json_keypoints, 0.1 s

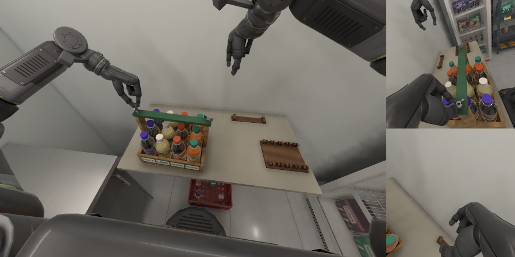R 514 -62 1289, 0 1 -100, 98 21 0, 27, tips 15 18 124, 15 76 125, 6 43 74, -10 40 66, -21 39 59. L 418 273 1174, -24 -14 -96, -36 93 -5, 0, tips 15 -40 124, 16 -54 125, 6 -45 63, -10 -42 56, -22 -42 51. Head 7 50. Camera 69 11 1485, 64 8 -77, 12 -99 0
{"right": {"points": [514.0, -62.4, 1409.5, 491.2, -66.5, 1289.5, 536.7, -56.8, 1289.5], "thumb": [15.0, 17.9, 124.2], "index": [15.2, 75.6, 125.4], "middle": [6.2, 43.4, 74.3], "ring": [-10.1, 40.2, 66.4], "little": [-20.9, 39.3, 59.4]}, "left": {"points": [446.5, 289.9, 1289.6, 414.5, 282.3, 1173.8, 421.6, 263.6, 1174.7], "thumb": [15.3, -39.5, 123.5], "index": [16.4, -53.9, 125.0], "middle": [6.4, -45.0, 63.0], "ring": [-10.0, -42.2, 56.1], "little": [-21.9, -41.8, 50.5]}, "head": [0.124, 0.873]}

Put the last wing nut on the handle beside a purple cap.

{"right": {"points": [514.0, -62.5, 1409.5, 491.1, -66.7, 1289.5, 536.8, -57.0, 1289.5], "thumb": [15.1, 17.9, 124.2], "index": [15.1, 75.8, 125.4], "middle": [7.0, 43.4, 73.7], "ring": [-10.2, 39.5, 66.2], "little": [-21.5, 39.5, 59.4]}, "left": {"points": [446.8, 290.0, 1287.3, 414.7, 282.6, 1171.5, 422.0, 263.5, 1172.5], "thumb": [16.2, -48.4, 120.8], "index": [17.5, -45.7, 122.1], "middle": [6.4, -44.9, 62.7], "ring": [-10.5, -41.7, 56.8], "little": [-21.5, -41.9, 50.4]}}
